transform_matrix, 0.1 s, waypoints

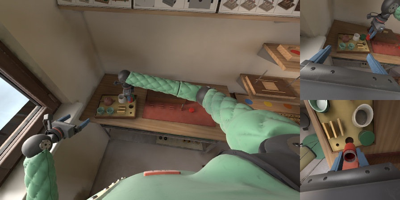R 732 6 150, 0 -1 -100, 97 -24 1, 39. L 532 297 286, 78 -37 -50, -43 -90 0, 110. Base. Head -13 52. Camera 133 -15 870, 59 -14 -79, -22 -97 0
right matrix: 0.239 0.971 0.004 0.732 0.971 -0.239 -0.007 0.006 -0.006 0.005 -1.000 0.150; gripper: 0.039
left matrix: 0.455 -0.433 0.778 0.532 -0.218 -0.901 -0.374 0.297 0.864 0.001 -0.504 0.286; gripper: 0.110
base: 0.000 0.000 0.000
head: -0.226 0.909

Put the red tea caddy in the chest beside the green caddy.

right matrix: 0.240 0.971 0.006 0.732 0.971 -0.240 -0.002 0.011 -0.001 0.007 -1.000 0.098; gripper: 0.034
left matrix: 0.455 -0.432 0.779 0.532 -0.218 -0.902 -0.372 0.297 0.863 -0.001 -0.505 0.286
head: -0.224 0.908
